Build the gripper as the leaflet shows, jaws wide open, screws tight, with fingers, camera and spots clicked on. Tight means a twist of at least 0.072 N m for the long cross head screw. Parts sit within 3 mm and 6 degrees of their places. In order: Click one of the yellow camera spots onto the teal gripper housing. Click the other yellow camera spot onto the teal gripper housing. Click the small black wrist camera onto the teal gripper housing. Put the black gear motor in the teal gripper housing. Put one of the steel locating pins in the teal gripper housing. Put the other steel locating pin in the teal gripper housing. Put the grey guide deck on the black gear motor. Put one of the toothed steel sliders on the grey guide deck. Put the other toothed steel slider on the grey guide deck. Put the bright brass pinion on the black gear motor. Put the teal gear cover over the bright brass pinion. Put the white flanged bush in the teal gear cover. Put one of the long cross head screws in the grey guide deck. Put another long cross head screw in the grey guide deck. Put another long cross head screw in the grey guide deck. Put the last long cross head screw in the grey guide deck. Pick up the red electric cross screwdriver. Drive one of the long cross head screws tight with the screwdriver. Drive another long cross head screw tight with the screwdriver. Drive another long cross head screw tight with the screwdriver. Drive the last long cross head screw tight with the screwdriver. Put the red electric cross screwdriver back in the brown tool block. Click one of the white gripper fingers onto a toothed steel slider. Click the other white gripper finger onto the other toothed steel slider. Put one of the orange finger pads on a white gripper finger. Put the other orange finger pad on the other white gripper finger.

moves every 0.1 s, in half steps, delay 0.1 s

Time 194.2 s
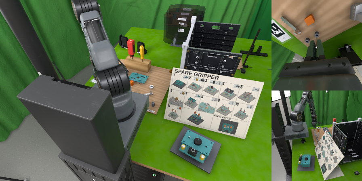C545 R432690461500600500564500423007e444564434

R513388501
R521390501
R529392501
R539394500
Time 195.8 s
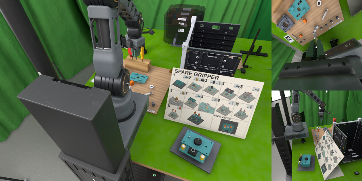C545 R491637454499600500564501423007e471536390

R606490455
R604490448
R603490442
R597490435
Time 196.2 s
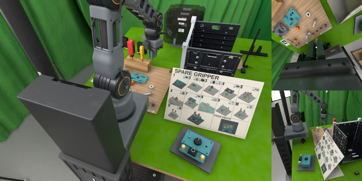C545 R513635445499600500564501423007e474536388

R593490430
R588490425
R582492420
R576492414
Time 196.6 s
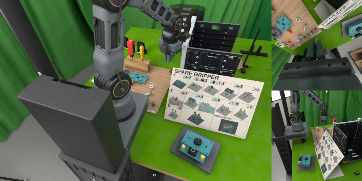C545 R531633430499600501564501423007e477536386

R573490408
R568490404
R561490403
R554492399
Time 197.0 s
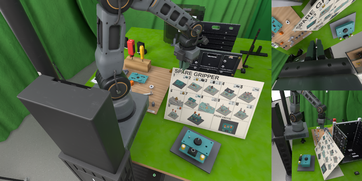C545 R544631414499600501564501423007e480536383

R551492395
R546492393
R542492392
R537492391
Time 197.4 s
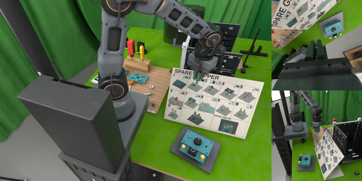C545 R555629393499600501564501423007e483537380

R533498390
R527518391
R522540397
R518564410
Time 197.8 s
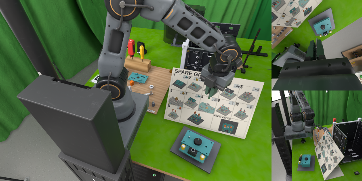C545 R562631368499600501564501423007e489538376

R514584426
R510598444
R507606457
R504612468
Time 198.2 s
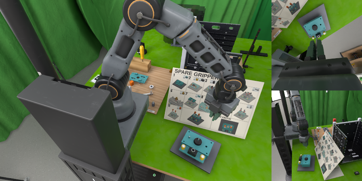C545 R565648354499600501564501423007e501543370

R502614477
R502614483
R503614487
R502606493
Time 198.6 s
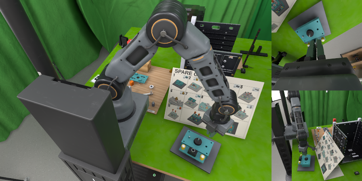C545 R565672349499600501564501423007e515553364

R499590498
R498558501
R500528500
hold
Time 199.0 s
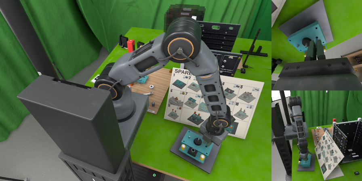C545 R565687349499600500564501423007e525563360

R500504500
hold
hold
R500502500
R500504500
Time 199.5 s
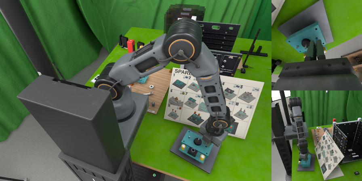C545 R566688348500600500564501423007e526564360

R499514498
R500522500
R500526500
R500528500
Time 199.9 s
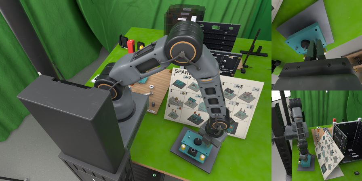C545 R565691348499600500564501423007e527566359

R500526500
R500522500
hold
hold
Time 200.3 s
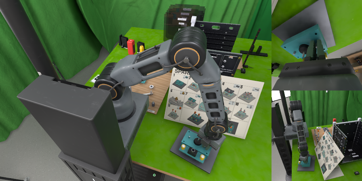C545 R566696348499600500564501423007e530570359

R500502500
hold
R500502500500500500511
hold
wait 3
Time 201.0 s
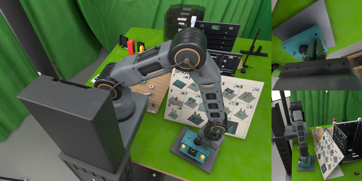C545 R565697348499600500564501423011e530571359

hold
R500498500
R500488500
R499476502
R495450512500502500500
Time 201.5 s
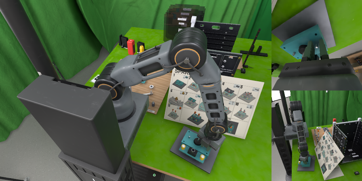C545 R566696348499600500564501423018e530570359

R490428525500504500540
R483416546500508500540
R476422566501510502540
R470432580501514502540
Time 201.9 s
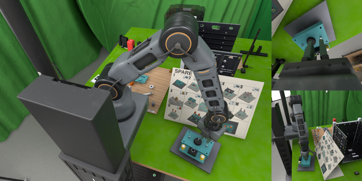C545 R563683354500600500562500421018e522559364

R463438588500516500540
R459442589500516500540
R458444590502516499533
R457446588502516501500
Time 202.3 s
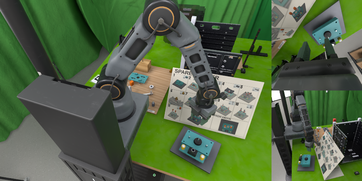C545 R556669371500600500553500415050e510548375

R455446588501516502500
R453444587501516502500
R450444586502516499500
R448448586502516499500
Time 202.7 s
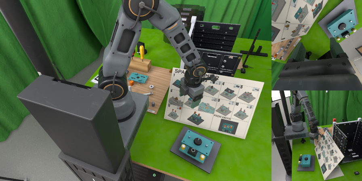C545 R547657389500600500543500410074e495540382

R444452587502518501500
R441458588501518502500
R439466589501518502500
R435480592502518501500
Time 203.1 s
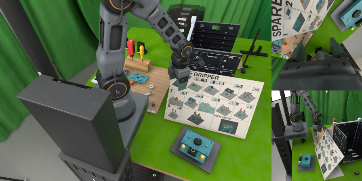C545 R535647407500600500531500405074e480536384

R433492592502518501500
R433506590502520501500
R430518589502520501500
R432530586502518501500
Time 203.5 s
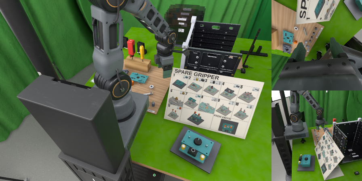C545 R521644426500600500518500402074e476536385

R431538584501516502500
R433546582501518502500
R432548580502518499500
R432548580502518499500
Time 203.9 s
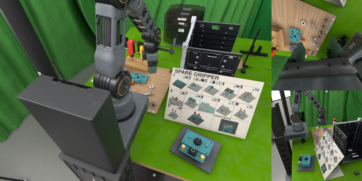C545 R507652443500600499505499400074e478538396

R430548579502516501500
R430550579502516501500
R430550579502516501500
R430550579501518502500
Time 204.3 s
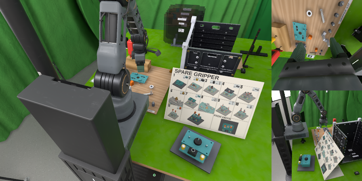C545 R492662459501600500493500400074e478543411

R430550579501518502500
R432550578501518502500
R429548577502516501500
R430550579502516499500
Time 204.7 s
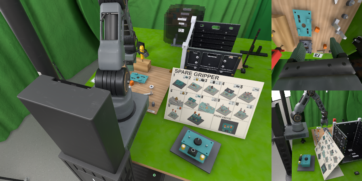C545 R478672475500600499480499402074e473552427

R430550579502518499500
R432550578501518502500
R433552576501516502500
R436560573501516502500
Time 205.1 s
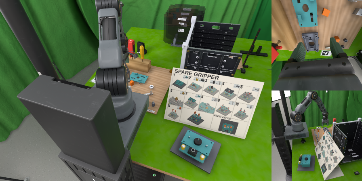C545 R463682491500600499468499405074e465565439

R443564567502514499500
R461562548502510499500
R478554526502506501500
R492534510
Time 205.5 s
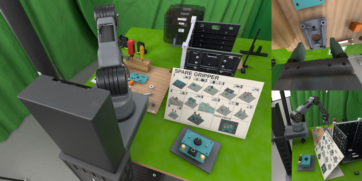C545 R452694504501600499459499409074e459580449

R497514503
hold
R500502500500500500500
hold
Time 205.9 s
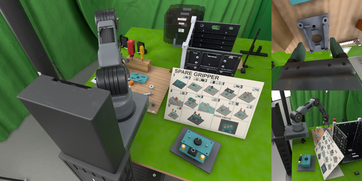C545 R451698505500600500458500409074e458584450

hold
R500512500
R500526500
R500534500
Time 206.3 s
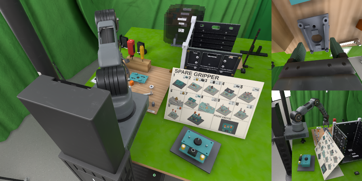C545 R451699505500600500458500409074e458585451

R500530500
R502520499
hold
R500500500
